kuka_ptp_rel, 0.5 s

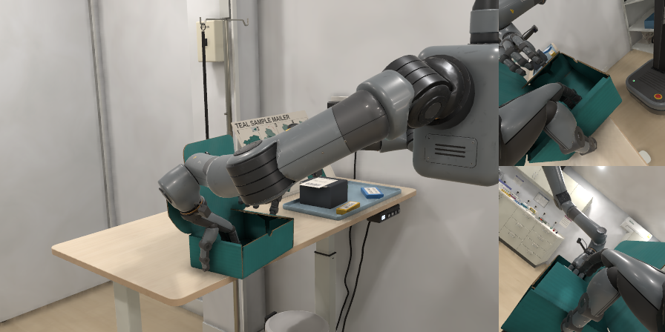R joints 50 24 -45 68 119 -61 -78, 560 95 990, -9 56 -82, -13 81 57, 87, tips 17 -13 121, 27 88 125, 6 93 124, -17 93 121. L joints 33 59 -42 87 99 -69 -72, 534 269 904, 0 6 -100, 2 100 6, 62, tips 17 -7 123, 27 -86 125, 6 -86 125, -16 -86 121. Torso joints 766. Base. Camera -393 1074 1392, 70 -69 -21, -71 -71 -3

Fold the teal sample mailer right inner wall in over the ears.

R: PTP_REL {A1 0.22, A2 0.50, A3 -0.80, A4 0.30, A5 -1.02, A6 0.18, A7 0.72}
R: GRIP(65.2)
R: SET_thumb({thumb_x -0.4, thumb_y 13.0, thumb_z 3.4})
R: SET_index({index_x -0.1, index_y -4.0, index_z 0.1})
R: SET_middle({middle_x 0.0, middle_y -4.7, middle_z 0.0})
R: SET_ring({ring_x 1.4, ring_y -10.7, ring_z 0.0})
L: GRIP(66.0)
L: SET_middle({middle_x 0.0, middle_y -1.0, middle_z 0.0})
